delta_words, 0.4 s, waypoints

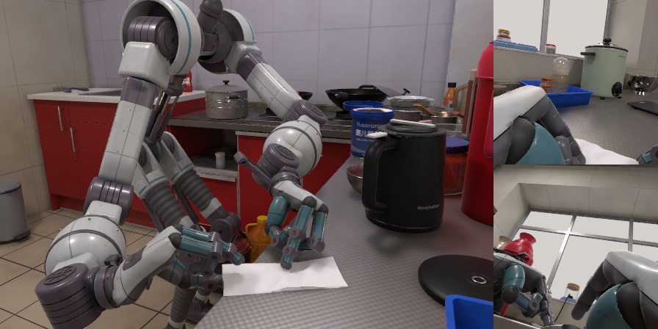R -37 328 545, 93 35 9, 36 -92 -17, 13, tips 22 35 153, 23 81 155, 9 55 93. L 62 328 573, -28 67 -69, -68 37 63, 0, tips 29 -55 100, 26 -60 154, 8 -54 93. Camera 1141, -1 27 96, 100 2 0

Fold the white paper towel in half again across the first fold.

R up 12 away 27 cw 16 tipleft 8 close 9t499507500i501490500m500500500 L right 1 down 1 cw 5t500500500i500501500m500500500
